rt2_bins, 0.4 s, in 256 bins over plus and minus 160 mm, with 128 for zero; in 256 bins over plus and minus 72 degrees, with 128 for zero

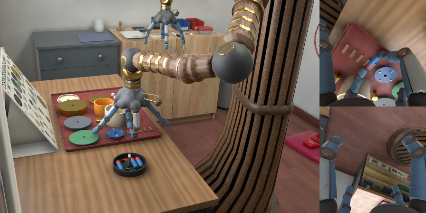R 297 -499 160, 0 0 -100, 0 100 0, 195, tips 0 -110 179, 109 0 179, 0 109 179, -109 0 179. L 495 307 23, 0 0 -100, -20 98 0, 53, tips 0 36 179, 140 0 163, 0 -36 179, -140 0 163. Base. Camera 520 1506 681, -10 -90 -42, -100 9 4

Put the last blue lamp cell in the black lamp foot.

0 128 128 128 128 128 128 0 128 128 128 128 128 128 128 128 128 128 128 128 128 128 128 128 128 128 214 128 123 128 129 128 127 128 133 128 126 128 127 128 128 128
